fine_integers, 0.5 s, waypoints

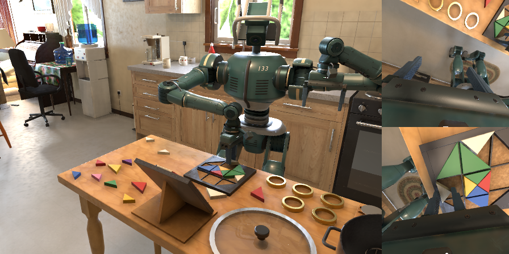R 363 18 39, 0 0 -100, 98 -18 0, 28. L 255 318 282, 0 0 -100, 0 -100 0, 110. Base. Camera 1368 364 590, -82 -44 -36, -46 89 -1
36271,1834,3931,-24103,-20119,-19,2838,25456,31844,28224,31411,15,15,11000,0,0,0

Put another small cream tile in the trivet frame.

36259,1768,3259,-24102,-20120,-16,2586,25501,31786,28229,31412,14,11,11000,-13,-12,0
